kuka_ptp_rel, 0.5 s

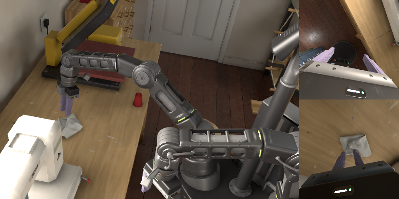R joints 61 32 4 55 -3 74 117, 372 -713 68, 16 5 -99, -6 100 4, 30. L joints -70 22 -32 93 -4 81 40, 389 -41 223, 0 0 -100, 0 -100 0, 110. Torso joints 534. Camera 857 376 1126, -52 -58 -63, -80 59 11

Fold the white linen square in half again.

R: PTP_REL {A1 -0.85, A2 1.06, A3 4.38, A4 -2.33, A5 -5.45, A6 3.15, A7 -14.39}
L: PTP_REL {A1 -0.07, A2 -0.08, A3 0.00, A4 -0.23, A5 -0.03, A6 0.30, A7 0.04}
SET_torso({t1 -1.8})
